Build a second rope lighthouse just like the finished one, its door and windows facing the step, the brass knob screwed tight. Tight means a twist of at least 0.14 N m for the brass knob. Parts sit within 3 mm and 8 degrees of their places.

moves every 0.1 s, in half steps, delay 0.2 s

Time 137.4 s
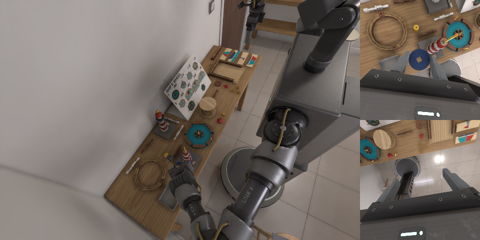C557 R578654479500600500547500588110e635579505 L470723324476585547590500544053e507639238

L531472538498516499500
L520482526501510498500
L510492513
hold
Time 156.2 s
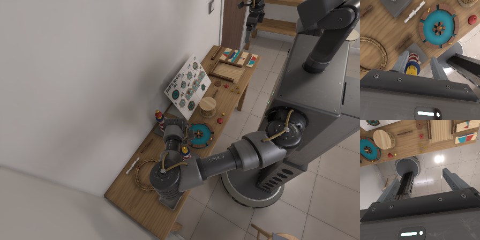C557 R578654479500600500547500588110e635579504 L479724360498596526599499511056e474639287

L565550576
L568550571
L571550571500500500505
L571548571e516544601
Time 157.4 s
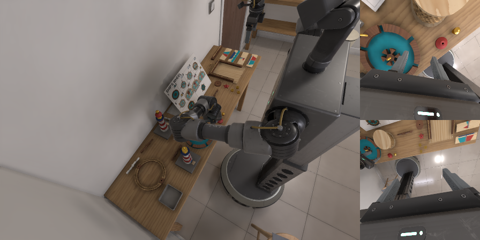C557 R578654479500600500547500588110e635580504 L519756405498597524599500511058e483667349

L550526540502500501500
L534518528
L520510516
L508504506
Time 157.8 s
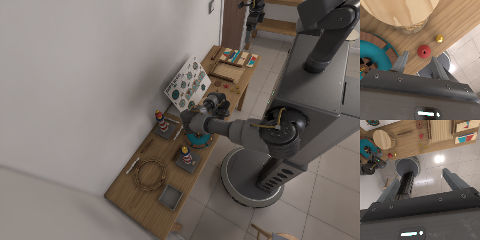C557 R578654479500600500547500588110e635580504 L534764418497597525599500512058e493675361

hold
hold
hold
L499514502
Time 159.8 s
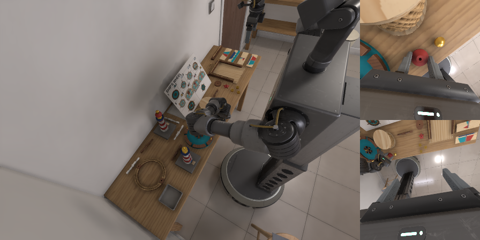C557 R578654479500600500547500588110e635580504 L536776420497596526599500512040e498682361

L474442469500510500500
L464434453500512500500
L459428443498514499500
L454428437498518499500
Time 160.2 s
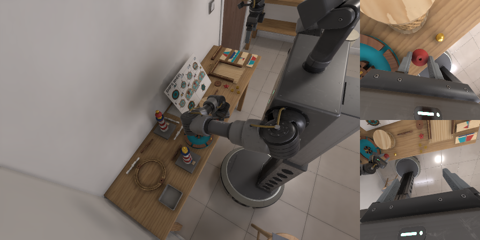C557 R578654479500600500547500588110e635580504 L533765416498596527600500507040e492677359

L451428434497518500500
L448432434499518502500
L445434435500516500500e453430421
L445438432498514499500e458434412
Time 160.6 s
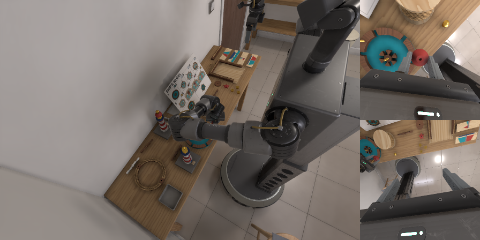C557 R578654479500600500547500588110e635580504 L523750403501596526600500495040e481664347

L443438428498512499500e466440403
L441442426e474444399
L437442428500504500500e481444394
L437442428500498500500e489444393
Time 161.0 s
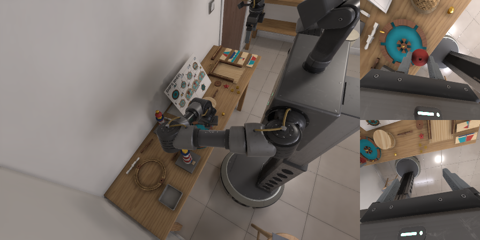C557 R578654479500600500547500588110e635580504 L512737388504597526599500486040e472651329

L438444427500494500500
L440450425500490500500
L437454423500486500500
L435458424498480499500
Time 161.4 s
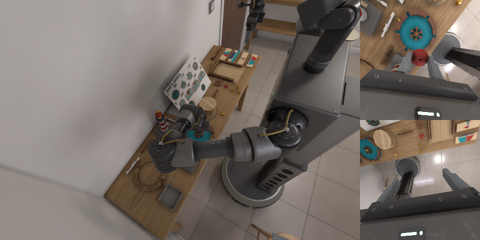C557 R578654479500600500547500588110e635580504 L501727375503596526599500487040e470640306

L436460427498478499500
L440466431500478500500e529474413
L445474437499482502500e527476429
L456486449499486502500
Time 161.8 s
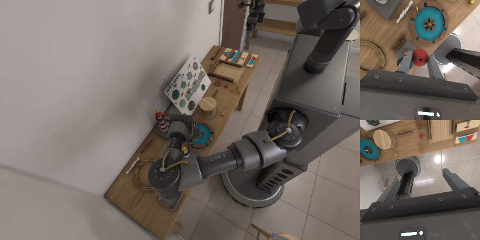C557 R578654479500600500547500588110e635580504 L487718359500596526600500500040e474633284

L468496466500490500500
L482510480500494500500
L492512494
L498510499
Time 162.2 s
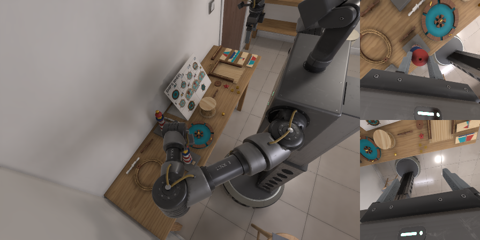C557 R578654479500600500547500588110e635579505 L478715348497596526599500511040e479631272

hold
hold
hold
L498500499
L497502497
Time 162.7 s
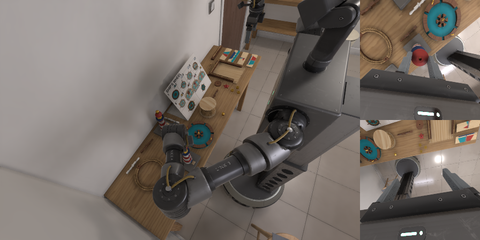C557 R578654479500600500547500588110e635579505 L477716347497596526599500511040e480632271

L498504496
L500504497
L498504499
L500504500
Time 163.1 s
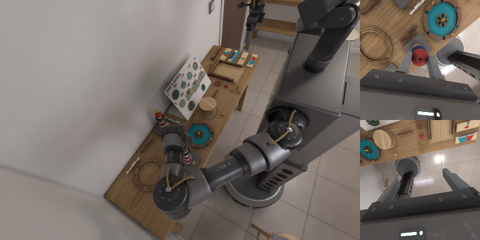C557 R578654479500600500547500588110e635579505 L477717347497596526599500512040e480632270

L500504500
L500504500
hold
L500502500
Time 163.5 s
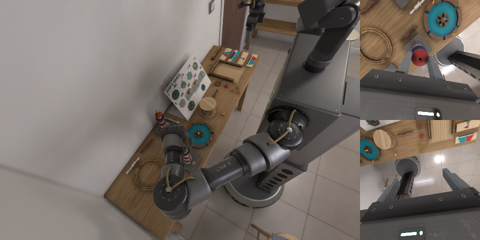C557 R578654479500600500547500588110e635579505 L477718347497596526599500511040e480633270

L500504500
hold
L500506500
L498512499
L498500499
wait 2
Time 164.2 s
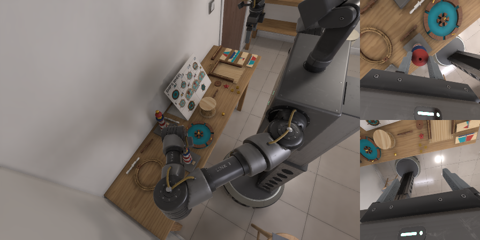C557 R578654479500600500547500588110e635579505 L477718347497596526599500511040e480633270

hold
hold
hold
hold
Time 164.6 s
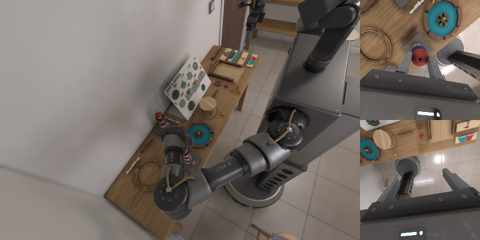C557 R578654479500600500547500588110e635579505 L477718347497596526599500511040e480633270

L500502500
L498504499
L498506499
L498508499
hold
L500506500
hold
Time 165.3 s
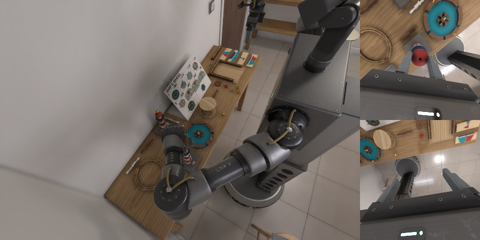C557 R578654479500600500547500588110e635579505 L477719347497596526599500511040e480634270

hold
L500502500
L500504500
L500506500
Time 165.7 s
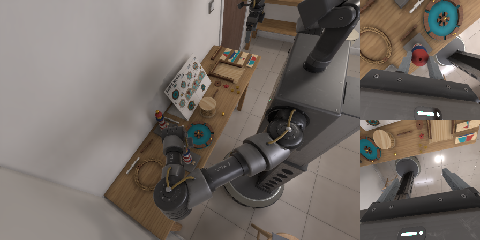C557 R578654479500600500547500588110e635579505 L477720347497596526599500512040e480634270

L500506500
L500506500
hold
L500504500
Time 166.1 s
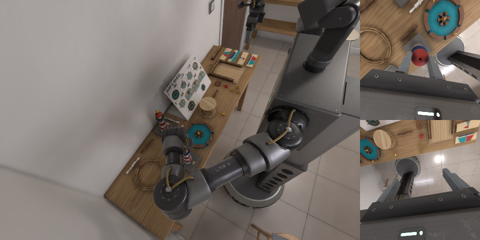C557 R578654479500600500547500588110e635579505 L477721347497596526599500511040e480634270

L500506500
L498506499
L498506499
L500506500
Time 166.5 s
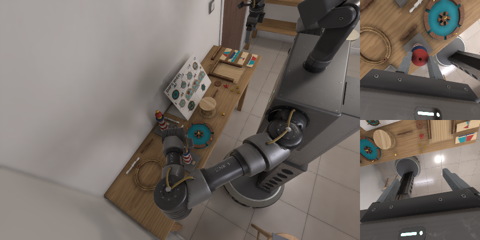C557 R578654479500600500547500588110e635579505 L477721347497596526599500511040e480635271

L500506500
L498506499
L498504499
L500506500
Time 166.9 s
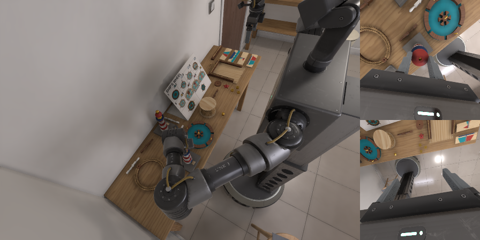C557 R578654479500600500547500588110e635579505 L477723347497596526599500511040e480636271

hold
L500504500
L498504499
L500504500
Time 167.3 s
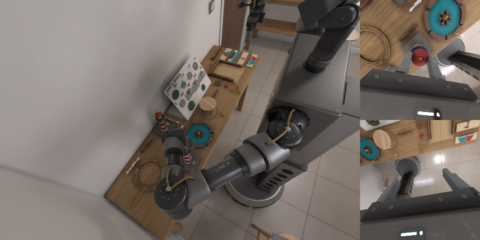C557 R578654479500600500547500588110e635579505 L477724347497596526599500512040e480636271

L500504500
L500504500
L497504500
L498506499
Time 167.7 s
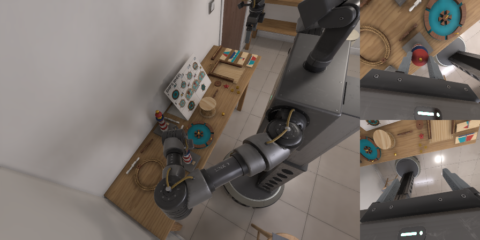C557 R578654479500600500547500588110e635579505 L477725347497596526599500512040e480637271

hold
hold
L497504500
hold
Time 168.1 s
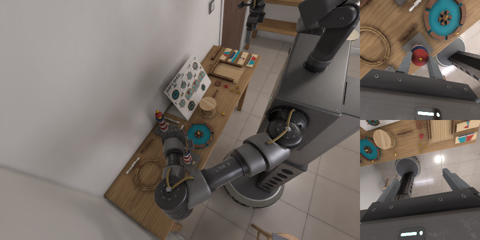C557 R578654479500600500547500588110e635579505 L477725347497596527599500511040e480637271

L499506502
L500506500
hold
L500504497
hold
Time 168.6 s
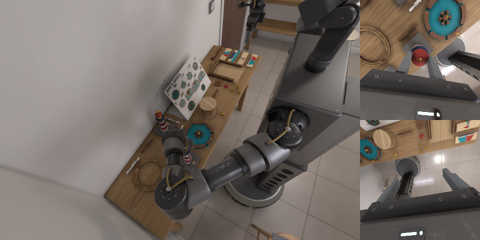C557 R578654479500600500547500588110e635579505 L477725347497596526599500511040e480637271

L497506497
hold
L496504499
hold
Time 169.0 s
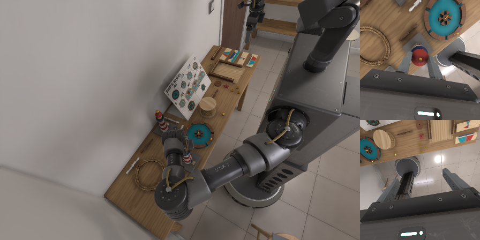C557 R578654479500600500547500588110e635579505 L477725347497596527599500511040e480637271

L494506501
hold
L495506503
hold
L496504505
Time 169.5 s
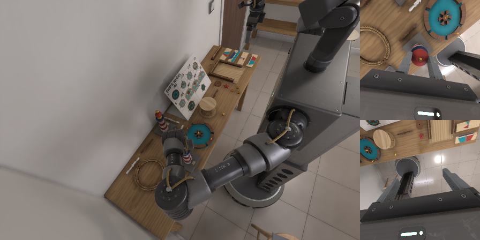C557 R578654479500600500547500588110e635579505 L477725347497596527599500511040e480637271

hold
L499506504
L500504503
hold
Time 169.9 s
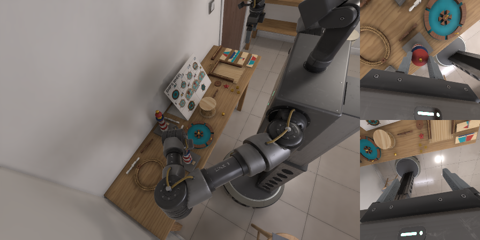C557 R578654479500600500547500588110e635579505 L477725347497596526599500511040e480637271

L502504501
L503504500
L503506497
hold
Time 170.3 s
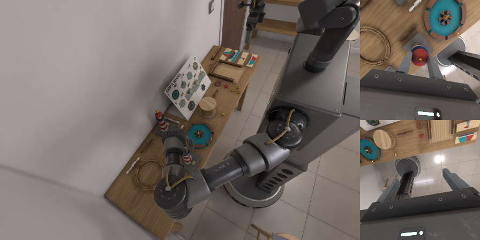C557 R578654479500600500547500588110e635579505 L477725347497596526599500511040e480637271

L501504496
L499504494
L499506494
L498506493
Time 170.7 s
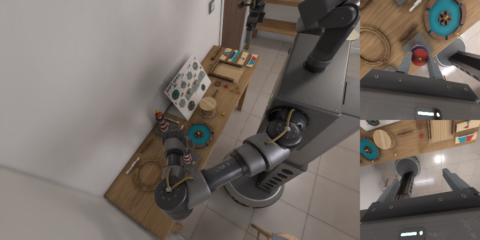C557 R578654479500600500547500588110e635579505 L477725347496596527599501511040e480637271

L495506493
hold
L494506495497498500500
L492506494
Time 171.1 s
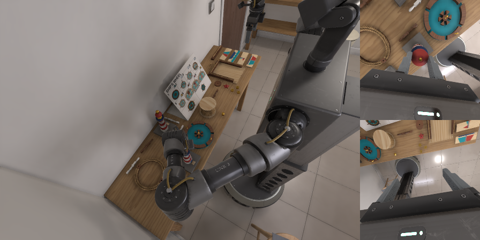C557 R578654479500600500547500588110e635579505 L477725346497596527599500511040e480637270

L489506494
L490506497
L490506500
L489506501
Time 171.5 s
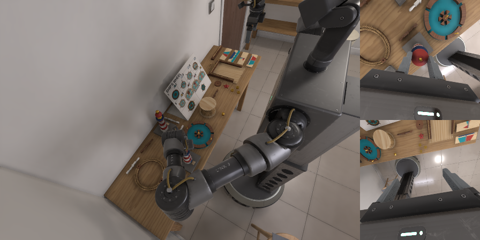C557 R578654479500600500547500588110e635579505 L477725346497596527599500511040e480637270

L490506502
L490506502
L490506502
L493506502
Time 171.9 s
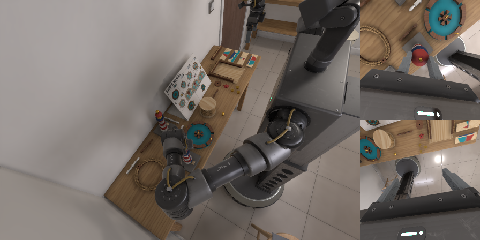C557 R578654479500600500547500588110e635579505 L477725347498596526599499512040e480637271

L495506503
L497506503
L499504504
L498504506
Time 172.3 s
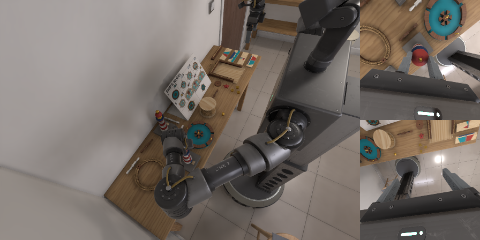C557 R578654479500600500547500588110e635579505 L477725347497597526599500512040e479637272

L499504507
L501504506
L503504505
L503504505
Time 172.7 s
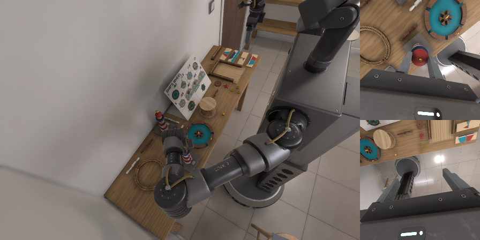C557 R578654479500600500547500588110e635579505 L477725347497597525599500512040e479637272

L503504505
L505504504
L506504499
hold
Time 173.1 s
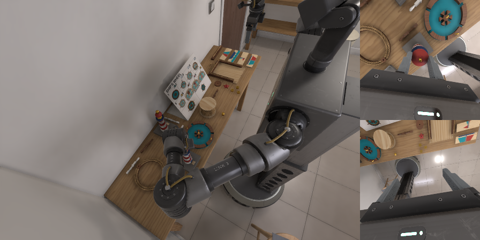C557 R578654479500600500547500588110e635579505 L477725347496597525599501512040e479637272

L505504497
L507504495
L507504495
L505504494
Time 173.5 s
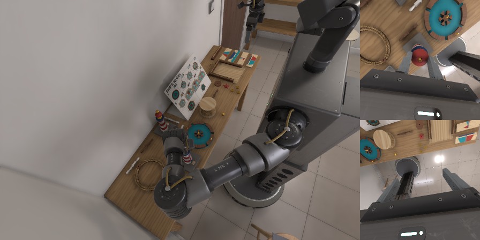C557 R578654479500600500547500588110e635579505 L477725347496596526599501512040e480637271

L505506491
L503506490
L500506490
L499506489
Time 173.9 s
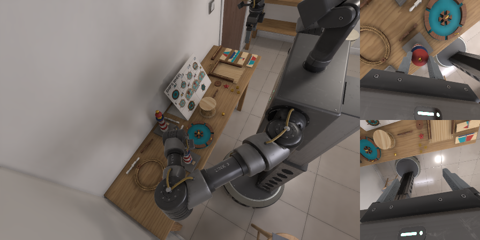C557 R578654479500600500547500588110e635579505 L478725347496596527599501512040e480637270

L497506487
L497506487
L496508489
L496508489
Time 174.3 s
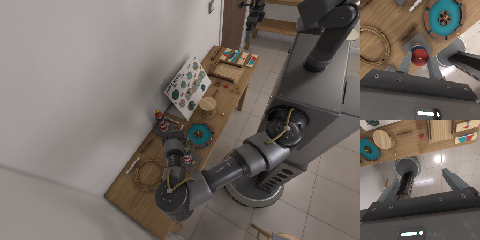C557 R578654480500600500547500588110e635579505 L477725346496596527599500512040e481638269

L495506491
hold
L494508495
L494508498
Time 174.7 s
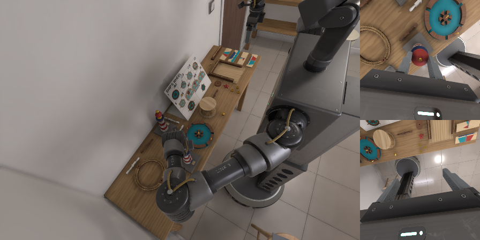C557 R578654479500600500547500588110e635579505 L477724346497596527599500512040e481637269

L493508499
L490506500
L488506498
L489506501
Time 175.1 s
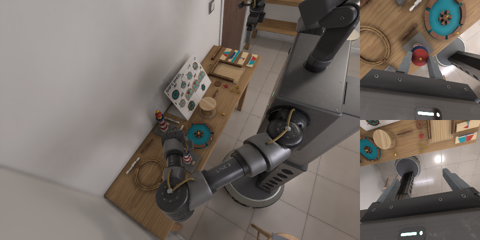C557 R578654479500600500547500588110e635579505 L477725346497596527599500512040e480638270

L487506503
hold
L490506502
hold
